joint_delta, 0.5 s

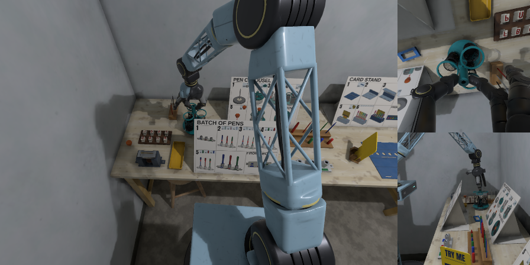R joints -16 37 14 100 -20 39 -38, 705 286 189, 12 -3 -99, 19 98 0, 17, tips 0 -22 175, 30 98 175, 0 18 177, -30 95 176. Torso joints 555. Camera 13 209 897, 59 4 -81, 7 -100 0

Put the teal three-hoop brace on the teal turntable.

R498509497502496489503486t500510497i500500500m500484494r500500500
